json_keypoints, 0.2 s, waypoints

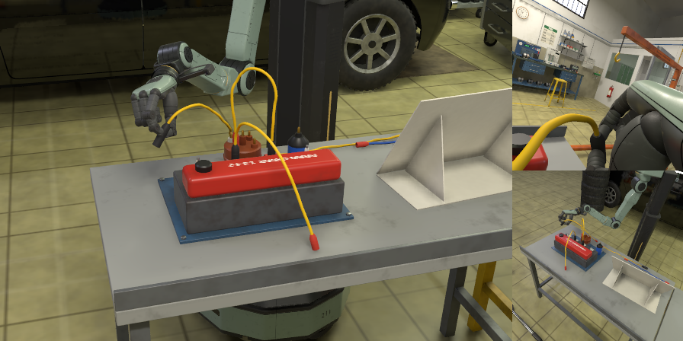R 650 338 191, 32 54 -78, 80 28 52, 5, tips 22 37 129, 24 69 131, 8 54 75, -13 52 67. Base. Camera 1418 1545 843, -58 -67 -46, -76 65 2
{"arm": {"points": [612.2, 272.9, 285.0, 640.4, 334.0, 184.9, 660.5, 341.1, 198.1], "thumb": [22.0, 37.4, 128.7], "index": [24.3, 69.2, 130.7], "middle": [8.3, 53.9, 75.5], "ring": [-13.3, 51.6, 66.8]}, "base": [0.0, 0.0, 0.000]}

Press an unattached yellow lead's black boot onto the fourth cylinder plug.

{"arm": {"points": [606.1, 281.7, 286.9, 624.2, 346.3, 186.9, 641.9, 350.9, 195.1], "thumb": [23.0, 46.4, 125.7], "index": [26.3, 60.2, 125.7], "middle": [8.3, 54.0, 75.4], "ring": [-13.3, 51.7, 66.7]}}
